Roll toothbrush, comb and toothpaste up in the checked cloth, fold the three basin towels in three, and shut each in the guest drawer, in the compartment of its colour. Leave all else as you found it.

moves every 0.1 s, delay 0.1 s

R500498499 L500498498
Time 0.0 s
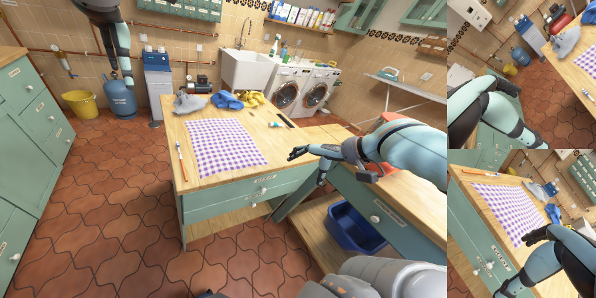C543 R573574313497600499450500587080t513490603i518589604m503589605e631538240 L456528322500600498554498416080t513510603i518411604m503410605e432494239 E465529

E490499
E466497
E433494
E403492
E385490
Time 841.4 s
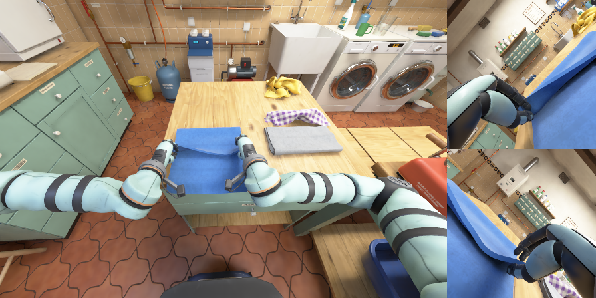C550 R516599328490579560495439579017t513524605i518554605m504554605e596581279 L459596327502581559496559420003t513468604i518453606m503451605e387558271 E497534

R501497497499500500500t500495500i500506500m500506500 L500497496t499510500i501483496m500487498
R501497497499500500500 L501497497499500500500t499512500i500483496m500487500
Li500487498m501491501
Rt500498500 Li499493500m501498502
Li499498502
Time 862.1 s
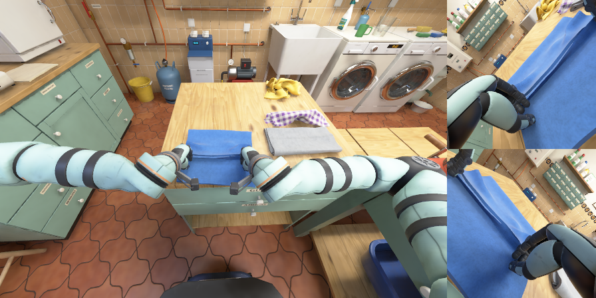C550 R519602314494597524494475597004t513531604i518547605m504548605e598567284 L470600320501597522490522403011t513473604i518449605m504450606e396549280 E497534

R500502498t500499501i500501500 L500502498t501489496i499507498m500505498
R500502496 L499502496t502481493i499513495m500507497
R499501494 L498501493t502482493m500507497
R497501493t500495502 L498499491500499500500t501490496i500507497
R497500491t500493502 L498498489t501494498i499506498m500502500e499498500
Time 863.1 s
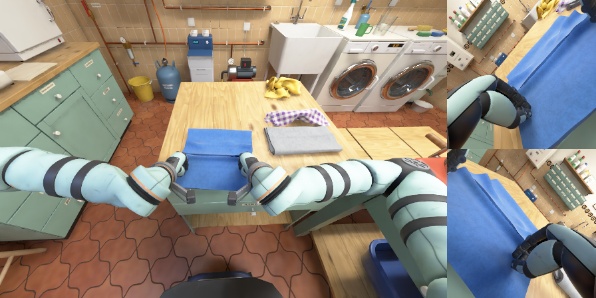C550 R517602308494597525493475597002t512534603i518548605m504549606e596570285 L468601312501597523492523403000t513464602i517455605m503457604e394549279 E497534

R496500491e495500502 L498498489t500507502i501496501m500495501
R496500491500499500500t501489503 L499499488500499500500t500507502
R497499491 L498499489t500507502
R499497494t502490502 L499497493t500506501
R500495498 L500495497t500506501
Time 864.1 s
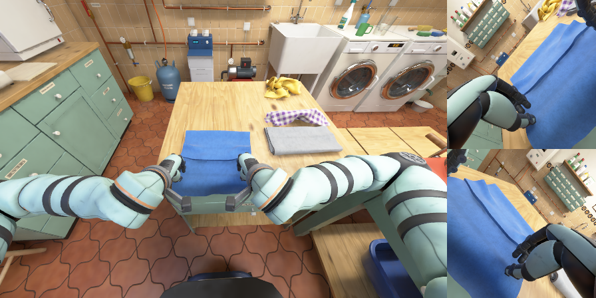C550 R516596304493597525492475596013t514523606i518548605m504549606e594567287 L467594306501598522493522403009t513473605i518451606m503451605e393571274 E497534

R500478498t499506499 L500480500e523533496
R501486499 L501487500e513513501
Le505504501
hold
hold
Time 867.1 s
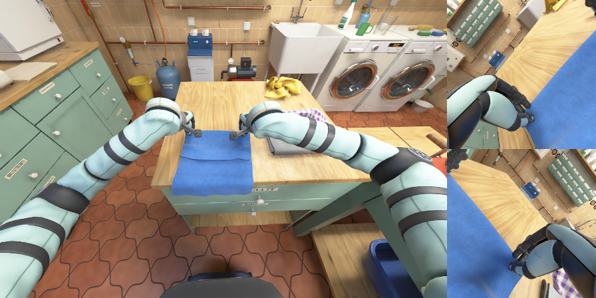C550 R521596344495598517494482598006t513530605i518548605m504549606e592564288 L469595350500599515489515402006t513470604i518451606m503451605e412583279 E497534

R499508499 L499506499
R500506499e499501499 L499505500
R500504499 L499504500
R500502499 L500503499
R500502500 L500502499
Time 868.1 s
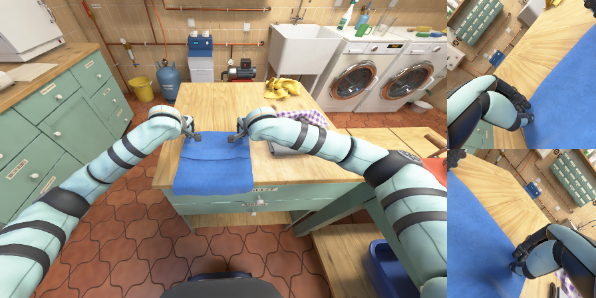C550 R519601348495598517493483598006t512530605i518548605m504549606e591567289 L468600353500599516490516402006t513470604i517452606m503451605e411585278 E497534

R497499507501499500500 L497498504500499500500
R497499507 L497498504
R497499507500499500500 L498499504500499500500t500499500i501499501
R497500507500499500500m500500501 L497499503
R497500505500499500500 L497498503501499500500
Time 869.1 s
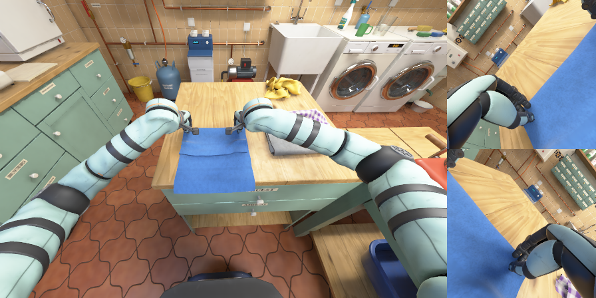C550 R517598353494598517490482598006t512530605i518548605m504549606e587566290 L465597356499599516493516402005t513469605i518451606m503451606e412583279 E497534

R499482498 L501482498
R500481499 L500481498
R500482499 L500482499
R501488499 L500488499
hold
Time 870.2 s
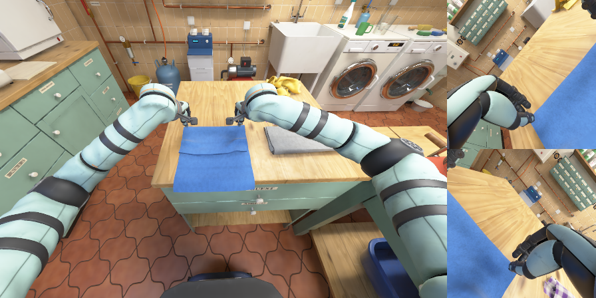C551 R518590352495598517490483598006t512530605i518548605m504549606e588561289 L466589355500599515493515401007t513470605i518451606m503451606e413578279 E497534

B464493499
B475495499
B489498500
hold
hold
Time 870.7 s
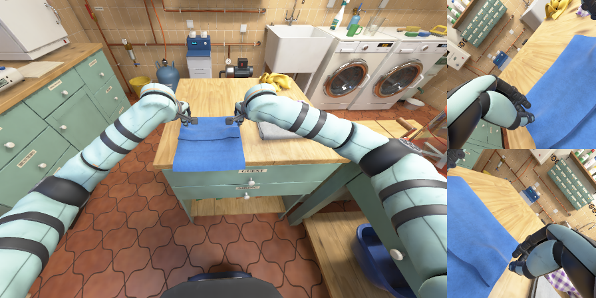C550 R517589355494598518490482598006t512530605i518548605m504549606e586562294 L465588357499599516493516402007t513470605i518451606m503451606e412579285 E497534

hold
hold
hold
L500499499
hold
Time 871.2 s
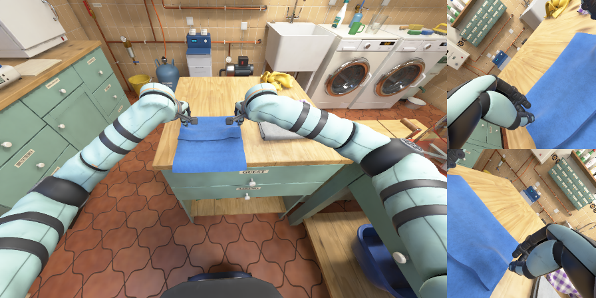C550 R517589353494598518490482598006t512530605i518548605m504549606e587561292 L466588356500599516493516402007t513470605i518451606m503451606e412579282 E497534

hold
hold
Le498495501
Le489480504
Le482465505
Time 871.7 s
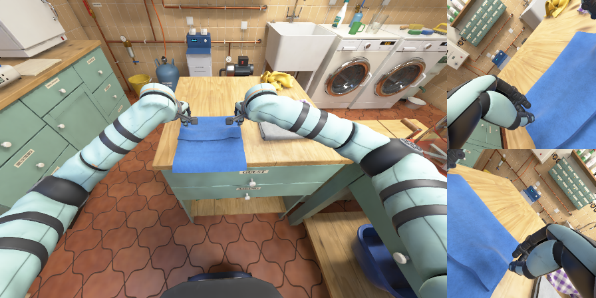C550 R517589353494598517490482598006t512530605i518548605m504549606e587561291 L466589356500599516493516402007t513470605i518451606m503451606e412578282 E497534

Le483459505
L500498499e487459504
Le491459504
Le495460503
Le499461502
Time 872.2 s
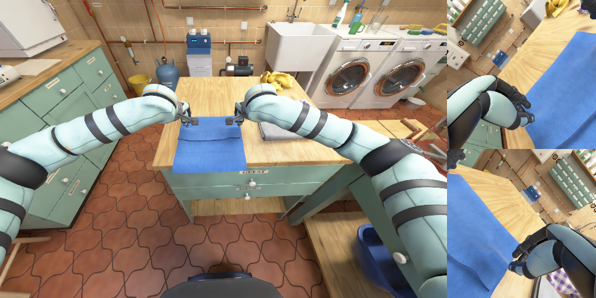C550 R517590353494598517490482598006t512530605i518548605m504549606e587561291 L466589356499599516493516402007t513470605i518451606m503451606e404556284 E497534

Le502463501
L499498498e503476501
hold
hold
hold
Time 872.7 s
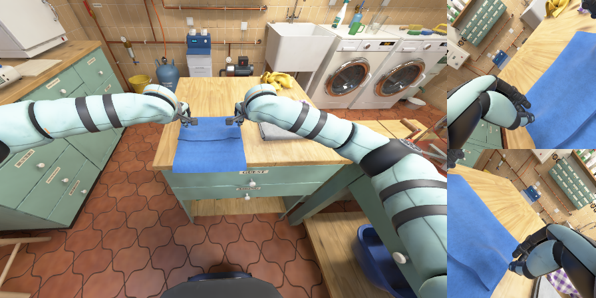C550 R517590353494598517490482598006t512530605i518548605m504549606e587561291 L466589356500599516493516402007t513470605i518451606m503451606e403541285 E497534

hold
R500498487505499501500t500497500i500503500m500503500 L499497488505501500500t500503500i500497500m500497500
R500497476511498502500t500498500m500502500 L497496478511503499500t500502500i500498500m500498500
R498496472512497503500t500494500i500506500m500506500 L497496474513504498500t500505500i500495500m500495500
R497496472512497503500t500498500i500502500m500502500 L497497474512503498500t500501500i500499500m500499500
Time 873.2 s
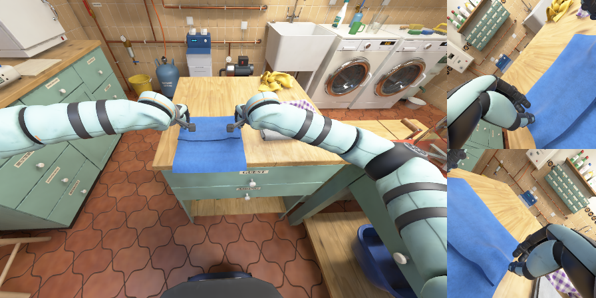C550 R517590349493596525489474596009t512529605i518550605m504550606e591563289 L465588352501597524491524403010t513472605i518449606m503449606e399542282 E497534

R498497474512497502500t500493500i500506500m500506500 L497498474512503499500t500506500i500494500m500494500
R498497474512497502500t500498500i500501500m500501500 L498499473512503499500t500501500i500499500m500499500
R498497474512497503500t500493500i500507500m500507500 L499499473512503498500t500506500i500494500m500494500e487509488
R498498475512497503500t500499500i500501500m500501500 L499498474512503498500t500501500i500499500m500499500
R498500475513497503500t500493500i500507500m500507500 L499499475513504498500t500506500i500494500m500494500
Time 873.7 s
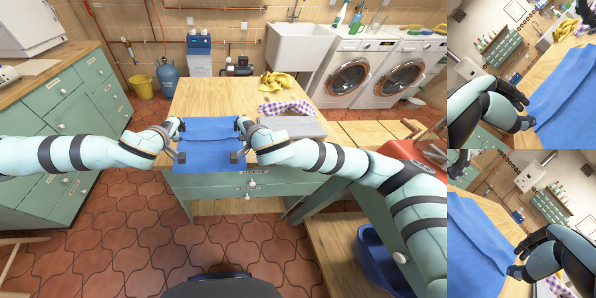C550 R516589335486587547485452586020t512523605i518556605m504556606e597571283 L463587338506588546487547413019t512476605i518445606m503445606e389547275 E497534

R499501475513497504500t500499500i500501500m500501500e509515488 L499502475514504498500t500501500i500500499m500500499
R500501475513496504500t501493500i500506500m500507500e511513487 L500503474514504497500t500506500i500494500m500494500
R501501475514496504500t501499500i500501500m500501500e510515486 L500502474514505497500t500501500i500499500m500499500
R502502475514497504500t500494500i500506500m500506500e510515484 L501502475514505497500t500506500i500494500m500494500
R503503475514497505500t500499500i500501500m500501500e510514483 L501503475514504496500t500501500i500499500m500499500
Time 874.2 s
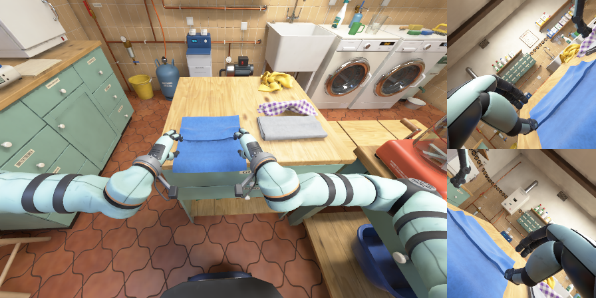C550 R515589323477571566484430570033t513517605i518562605m503562606e602579276 L463587325515573567483568429030t512482605i518439606m503439605e383556267 E497534

R503503476514497505500t500493500i500506500m500506500e509513483 L501503475514504496500t501506500i500494500m500494500
R503505477513497504500t500492500i500508500m500507500e508512485 L501503477514504497500t501509500i500491500m500491500
R502511482508498502500i500507500 L502509482509503499500
R501518488 L503516487
R500520491 L502518490
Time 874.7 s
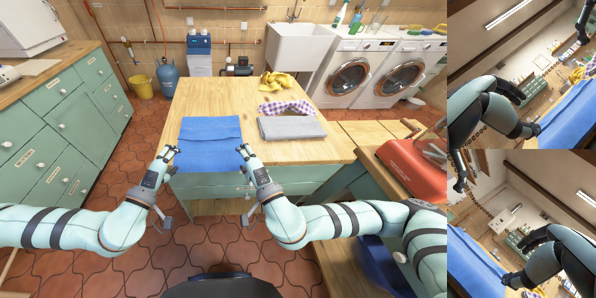C550 R516593311468553579487415551048t513509605i518570606m503570606e607586267 L464589313525554580483584448047t513490605i518431606m503430605e380566261 E497534

R500520490 L501519491e503512498
R500519490 L500519491e503511498
R500519492 L500519492e502511497
R500516501 L499516501
R500512511 L499511510
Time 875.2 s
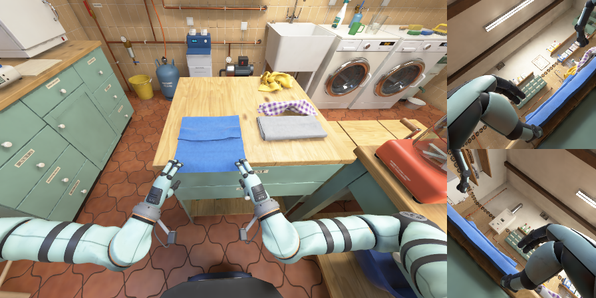C550 R516605307469552579487415551051t512507605i518571605m503571606e606592262 L464600308525554580483584449051t513492605i518429605m503428605e381574259 E497534

R500510515 L499510514
R500508515e497496507 L499509514
R500503512e498495508 L499504512
R499499509e498496506 L500500509
R499497509e498497505 L500499508
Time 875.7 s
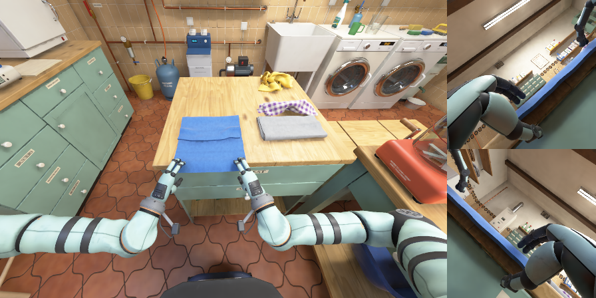C550 R515610314468552579487415551051t512507605i518571605m503571606e605591264 L464606315525554580483584448051t513492605i518429605m503428605e383575260 E497534

R499497509e498497505 L499499508
R500498509e498497505 L499498507
R500498508e499497505 L500498506
R500498504 L500498504
hold
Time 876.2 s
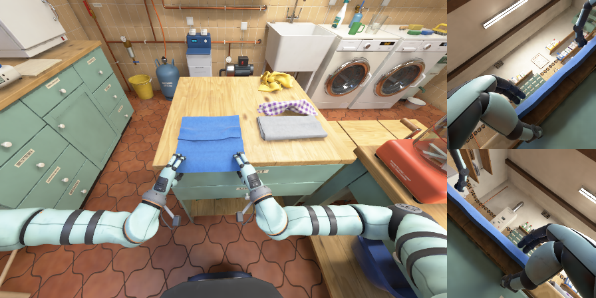C550 R515610319468553579487415551051t512507605i518571605m503571606e604590267 L463606320525554580483584448051t513492605i518429605m503428605e383574262 E497534

hold
hold
R500498498t500503500i500498500m500498500 L500498498t500498500i500502500m500503500
R501498497t500504500 L500497498m500501500
R500497497t500502500m500497500 L500496498t500493500i499505500m500503500
R500496497t500504500i500495500m500494500 L500496498t500497500m500504500
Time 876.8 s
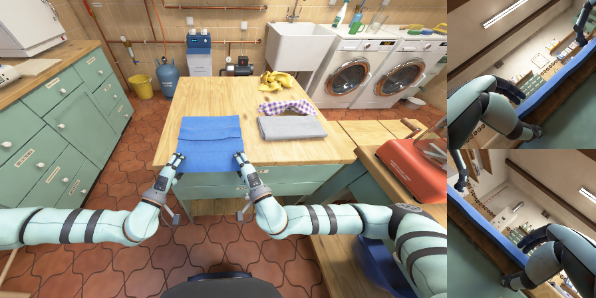C550 R515609319469553579487415551048t513509605i518570605m503570606e605590267 L463606320525554580483584448049t513491605i518430605m503430605e383573262 E497534

Rt500504500 L500496498t500497500i500505500m500505500
R500497498t500507500i500493500m500494500 L500496498t500497500i500505500m500505500
R500497497t500504500i500495500m500494500 L500496497t499496500i500505500m500505500
R500497497t500506500i500494500m500494500 L500496497t499493500i500505500m500505500
R500497498i500494500m500494500 L500496497t500495500i500506500m500505500
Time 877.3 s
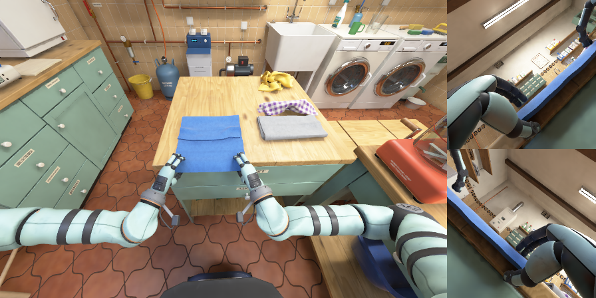C550 R515608318469553579487415551035t513515605i518563606m503563606e605590266 L463604319525554580483584448037t513486605i518437606m503436605e383573261 E497534

R500496498t500507500i500494500m500494500 Lt500493500i500506500m500507500
R500496497i500494500m500494500 L500497498i500506500
R500496497t500507500i500494500m500494500 L500496498t500492500i500506500m500507500
R500496498i500494500m500494500 L501496498i500506500m500505500
R500496498t500505500i500494500m500494500 L501497498t500494500i500506500m500505500
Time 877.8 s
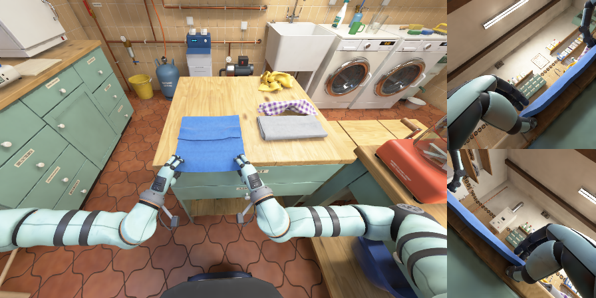C550 R515607317469553579487415551019t513522605i518555606m503554606e605590266 L463603318524554580483584448020t513478605i518445606m503444605e382573261 E497534

R500497497t500505500i500494500m500493500 L501497498t500494500i500506500m500506500
R500497497t500506500i500494500m500493499 L500497497t500494500i500506500m500506500
Rt500506500i500493500m500493499 Lt500494500i500506500m500506500
Rt500506499i500493499m500492498 Lt500493499i500507499m500506499
Rt500507499i500492498m500493499 Lt500493500i500507499m500506500
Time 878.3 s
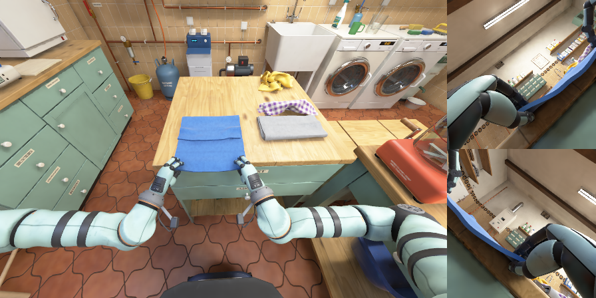C550 R515606316469553579487415551004t513530605i518547606m503546606e605590266 L463602318525554580483584448004t513469605i518453606m503452606e382572261 E497534

Rt500507499i500494498m500497498 Lt500492499i500507498m500507499
Rt500506498i499494498m501495497 Lt500496499i500507498m500508499
Rt501513495i498489496m501492496 Lt500489497i499506498m500505497
Rt501518493i498485495m501490496 Lt501481494i498511496m501508496
Rt502519493i498485494 Lt502474492i498514495m501510495
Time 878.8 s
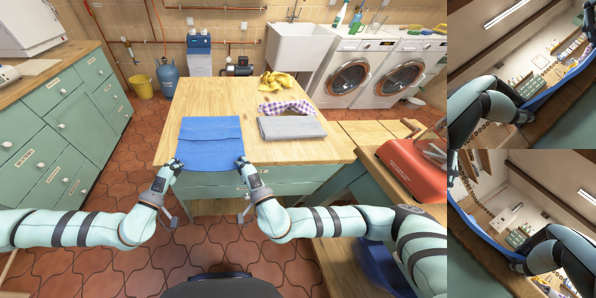C550 R515606317468552579487415551001t513532605i518545606m503546607e605590266 L463602318525554580483584449002t513471607i519457606m503455608e382572261 E497534

Lt502473491i498515494
Rm500490495
Ri499486494
hold
Lt501474490m502512494
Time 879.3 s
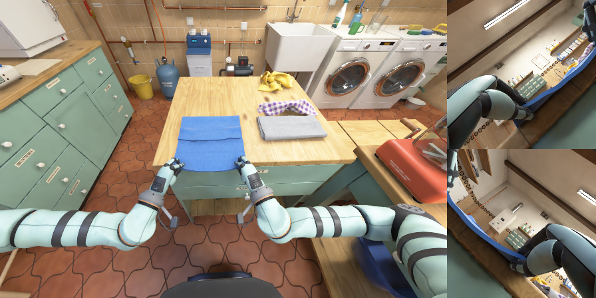C550 R515606317468552579487415551000t511532605i515543605m502545607e605590266 L463602318525554580483584449000t514468606i520456606m502454608e382572261 E497534

hold
R501500500 L501498500e501497503
R501495501 L500493501499500500500e500493504
R501490501499500500500 L500488502e499491502
R501487501498500500500i502487495 L501485501499500500500e499491502
R501485501498501499500 L501483500498499500500m502510495
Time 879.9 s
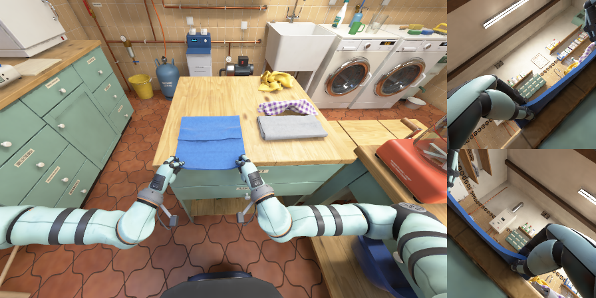C550 R515604317468553579487415552000t511531605i514542605m502543606e605589267 L463600318525555580483583448000t514467606i521456606m502456607e382570262 E497534

R501484503497501498500t503520492 L500483503496499501500
R501482506494501498500e500486511 L500482506494499502500t500475491
R500482507493501498500t502521492m502493497e499485512 L500482507493498502500
R500482509493501497500e497486512 L500481507493498502500
R500481512491502497500e496483514 L500481511491498503500i495516493
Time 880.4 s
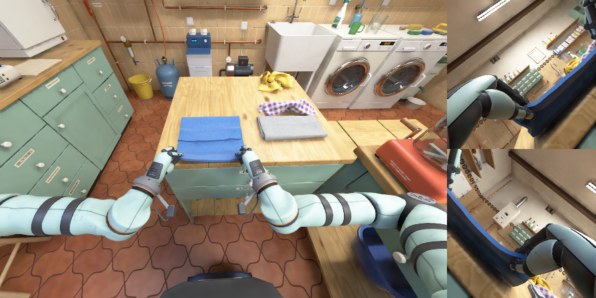C550 R515596319471561574485421559000t513531605i519541605m503541605e605583271 L463592321522562575482578440000t515467606i521456606m502459606e381563264 E497534

R499481516489502496500 L500481516488498504500
R499481518488502495500 L500481517487498504500
R499483517487502496500 L500482515487498503500
R499485516488502497500 L500485515488498502500e507475509
R499489515490502497500 L500489516490498502500e508479509
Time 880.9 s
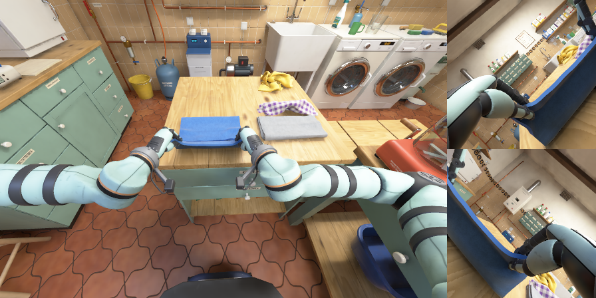C550 R515586328478577560482436575000t514531605i519541605m504541606e602573279 L463583329514578560480562424000t514467606i520455606m502460605e383549268 E497534

R499491514491501497500 L499491516491498503500
R499492514490501497500 L499491515490498503500
R499493515490502497500 L499492515490498502500
R499492515492502497500 L499493514491498502500
R500494509495501498500e495489505 L499495508
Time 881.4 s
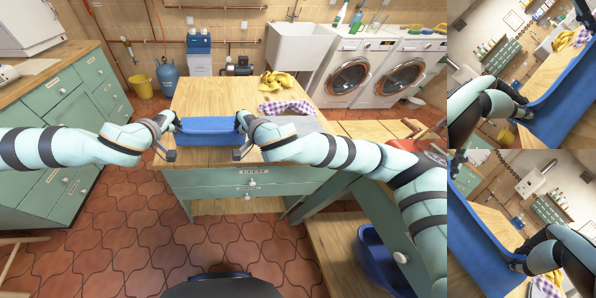C550 R515582336485588545482453586000t514531605i519541605m504541606e598564285 L463579338509589544481545413000t514467606i520455606m502460605e387539272 E497534

hold
L500498499500500500500
hold
R500499499
R500499500 L500499500
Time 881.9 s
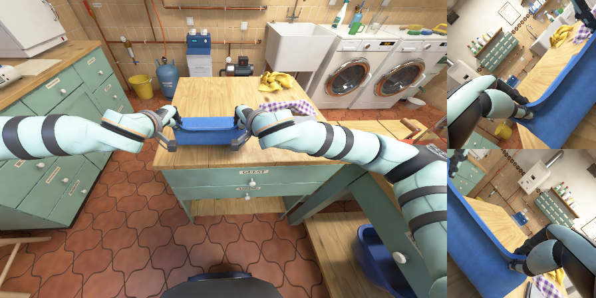C550 R515581338486590541482457589000t514531605i519541605m504541606e596561287 L463578340507591540481541411000t514467606i520455606m502460605e388537273 E497534

R500498506496500499500 L500499506496499501500
R500498512493501498500 L500498513493498501500
R500499515492501498500 L500498516492498501500
R499498516491501498500 L500499516491499502500
R500498516491502498500 L500499516491499502500
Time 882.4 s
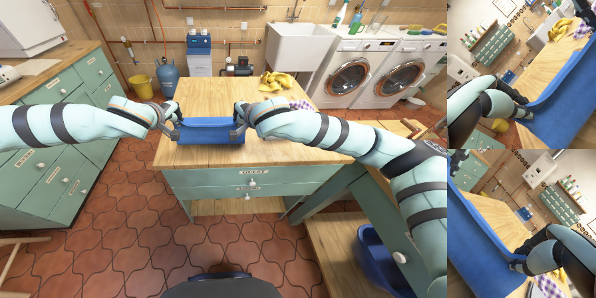C550 R514581343489594533482466592000t514531605i519541605m504541606e594559289 L463578345505595532483532407000t514467606i520455606m502460605e391535276 E497534

R501499516492502498500 L500499516492498502500
R500501515493501498500 L500501515492498501500
R499503514493501498500 L499503514492499501500
R499504514493501498500 L499505514493499501500
R499506515492501498500 L500506514493498501500e516500511
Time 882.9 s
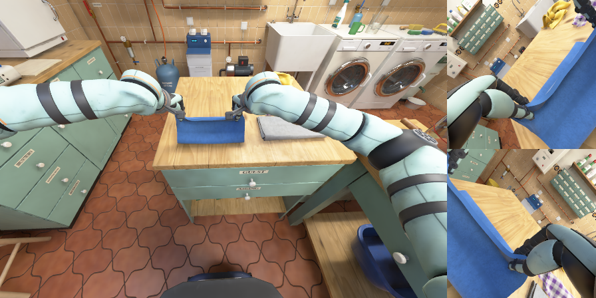C550 R514582351493598517483482597000t514531605i519541605m504541606e587555292 L462580354502599516484516403000t514467606i520455606m502460605e398534281 E497534

R498506514492501498500 L499505514493498502500
R499506513493501498500 L498505514493499502500
R499506512495501498500 L499507512494499501500
R499508510495501498500 L499509510495499501500
R499509509495501499500 L499509509495499501500
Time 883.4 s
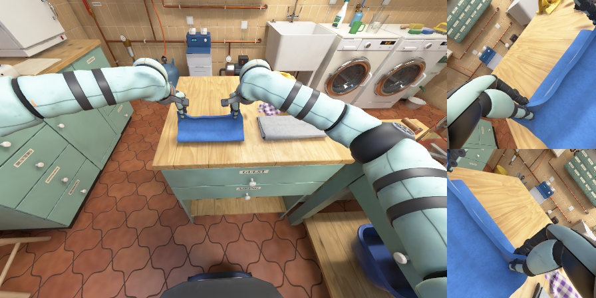C550 R513585359496600503485497599000t514531605i519541605m504541606e578554295 L462584361499600501487501401000t514467606i520455606m502460605e406534285 E497534

R499509510495501499500 L499509510495499500500
R499508510496501499500 L499509510495499500500
R499508509496501499500 L500510509495499501500
R501509508496501499500 L501510508496499501500
R501509508497501499500 L501510507497499501500
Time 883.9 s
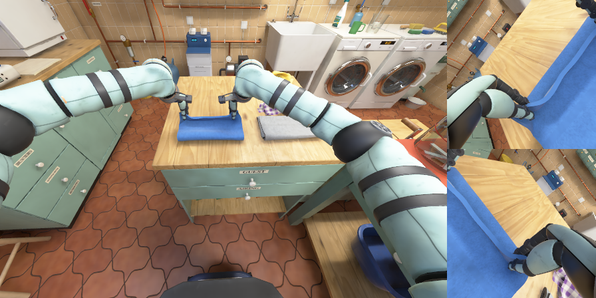C550 R513591365498600493487507599000t514531605i519541605m504541606e570555297 L462591367498600491488490401000t514467606i520455606m502460605e414538289 E497534

R501510508497500499500 L500510507497499501500
R501509507497500499500 L499509507497499500500
R500505503 L499505504
hold
R501498498 L500498498
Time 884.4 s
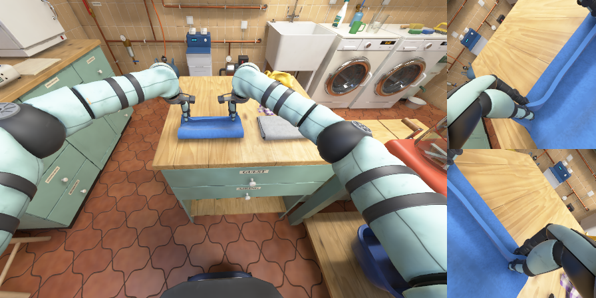C550 R513596369499599486487513598000t514531605i519541605m504541606e563556298 L462596371498599484490484402000t514467606i520455606m502460605e421542292 E497534

hold
hold
R500498501t501521492 L500498501t501475491
R500498503501500500500t500517494i498492496m500496497 L500497503501500500500t500480493i497514495m502505498
R501498503t500506497i499503500m499504498 L500497503502500500500t499492497i498504498m501498499
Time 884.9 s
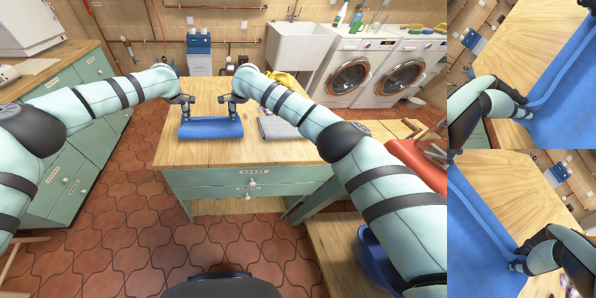C550 R513596370500599487488513598000t514531605i519541605m504541606e563556298 L462596372498599485490485402000t514467606i520455606m502460605e421542292 E497534

R500497502501500501500t499504499m499503499 L500497502t499495498i497503499m501499500
R500497502502500501500t499498499i499511501m499509500 L500497502501500500500t498500497i496497499m500493499
R501498502502500500500t500502499i499506499m500504500 L500497502502500500500t499495497i497501499m500497500
R501498502t500496499i499513498m500509500 L500498502t499500497i498496498m500492500
R500497501502500500500t500499500i499503499m500502500 L499498502502500500500t499499498i499497498
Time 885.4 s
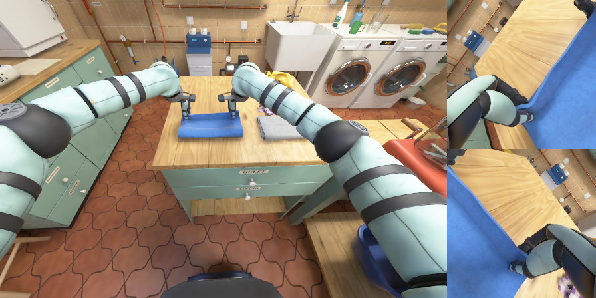C550 R513596372499599489488510599005t513530605i518547606m503548605e561555298 L462596374498599488490487401001t513469605i518454606m503455605e422543292 E497534

R500498501t500493500i500506500m500506500 L499497502t500506498i499491497m500490500
R500498501502500501500t500490500i500507500m500509500 L499497502502500500500t500513498i499485497m500489500
R500497503503500501500t500488500i500510500m500511500 L500497503503500500500t500516500i500485500m500488500
R500496504505500501500 L500496505505500500500t500512501i501490502
R499496505506500501500 L500496505506500500500t500506502i501497503
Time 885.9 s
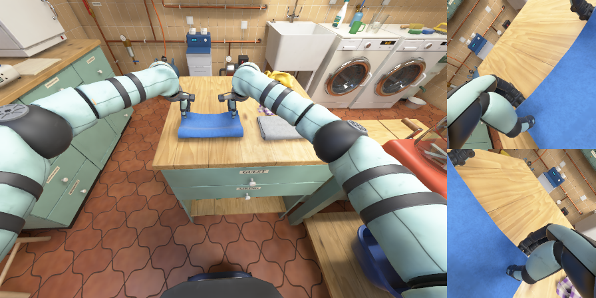C550 R513596375498600493488507599024t513521604i517558605m503558605e561555298 L461595377498600491490491401024t512478602i516441602m503442605e423543292 E497534

R500496505506500501500 L500496504506500500500
R500493502506500501500 L500492502506500499500
R501488499506500501500 L500487500507500499500
R501485498507500502500 L500485498507500499500
R501486498507500502500e508496499 L500486497506500499500
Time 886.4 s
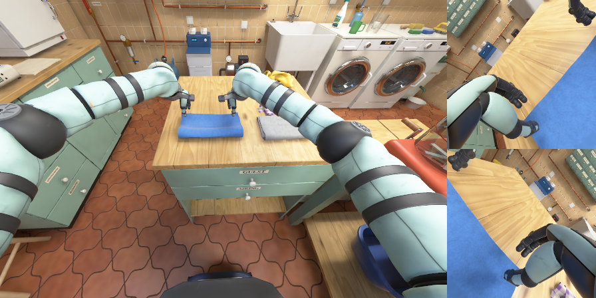C550 R513593377497600504487495599033t512516604i517562605m503562605e564556298 L461592380499600503490503401034t512484604i517438605m503438605e420542291 E497534

R501491498 L500491498504500500500
hold
hold
hold
R502501490497502499500t500497500i500503500m500503500 L501502490497499500500t501503500i500497500m500497500
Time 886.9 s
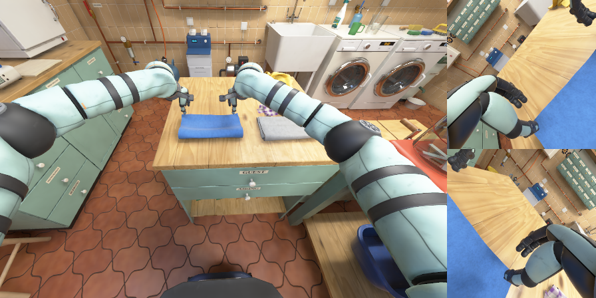C550 R513590378495599510488489599033t512516604i517562605m503562605e567555298 L461589380499600509490509401033t512484604i517438605m503437605e418541291 E497534

R502505481495504499500 L501505482494498500500
R502506479494505499500t500494500i500506500m500506500 L501506479493498501500t500506500i500494500m500494500e497496499
R501506481493504499500 L501506479494498501500e498496499
R501506488 L500506487496499500500
R500506494 L500505495
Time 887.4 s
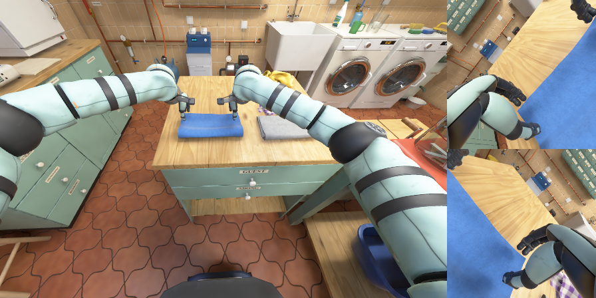C550 R513593370497600502494498600043t512512604i517567605m503568605e570556297 L462592371498600500493500400043t513488604i517433605m503432605e415539290 E497534

R500508497 L501508498
R500507499 L500507499
R500507499 L500507499
R501507496 L501506498
R501504488 L501503490
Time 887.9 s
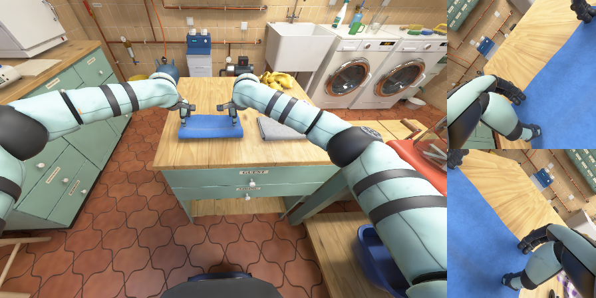C550 R513598369497600501494499600046t512510604i517569605m503569605e570558297 L462597371499600498493498400046t512490604i517432605m503431605e415541290 E497534

R502500481 L501501482
R502499478 L501499478
R502499478 L502498477
R501498478 L501498477t501500500
R501499477t501498500 L501499477
